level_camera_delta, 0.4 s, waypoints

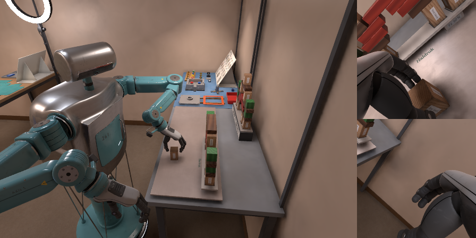R -152 526 359, 1 100 0, 100 -1 -7, 53, tips 15 13 124, 21 81 125, 4 81 125. L -40 673 828, -1 100 1, -100 -1 3, 54, tips 15 -13 124, 22 -81 125, 5 -81 125. Base. Camera 729, -1 51 86, 100 3 0

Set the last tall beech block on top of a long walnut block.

R500500501500501500500t500501500i500499500m500499500 L500503500499499499486t500490500i500509500m500508500 B500500500
